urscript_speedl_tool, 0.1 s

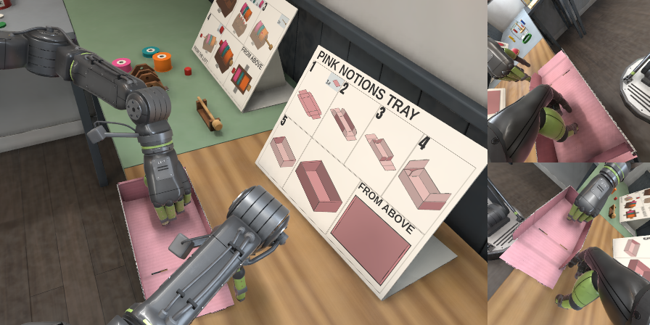R -19 625 446, 7 98 -16, -36 18 92, 41, tips 15 8 124, 15 86 126, 6 43 75, -10 40 66, -21 39 60. L -162 648 614, -6 99 14, -35 -15 92, 12, tips 15 -26 124, 16 -63 124, 6 -44 74, -10 -40 66, -21 -39 60. Base. Camera 1446, 0 64 77, 100 0 0

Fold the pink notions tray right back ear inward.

speedl(in_tool([0.112, 0.070, -0.024, 0.00, 0.02, 0.02]), a=5) # right
rq_move(145) # right
set_thumb([0.000, 0.000, 0.000]) # right
set_index([0.000, 0.000, 0.000]) # right
set_middle([0.000, 0.000, 0.000]) # right
set_ring([0.000, 0.000, 0.000]) # right
set_little([0.000, 0.000, 0.000]) # right
speedl(in_tool([0.000, 0.000, 0.000, 0.00, 0.00, 0.00]), a=5) # left
rq_move(197) # left
set_thumb([0.000, 0.000, 0.000]) # left
set_index([0.000, 0.000, 0.000]) # left
set_middle([0.000, 0.000, 0.000]) # left
set_ring([0.000, 0.000, 0.000]) # left
set_little([0.000, 0.000, 0.000]) # left
set_base([0.000, 0.000, 0.00])
